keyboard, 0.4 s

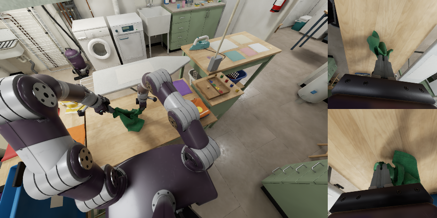R -173 723 488, -19 98 2, 19 6 -98, 4. L -320 563 363, 18 96 23, -48 -12 87, 3. Base. Camera 1646, 0 83 55, 100 0 0

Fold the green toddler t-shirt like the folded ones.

R> d50 r45 w4 i1 q4 j2 x4 L> a1 r2 s1 e1 x1
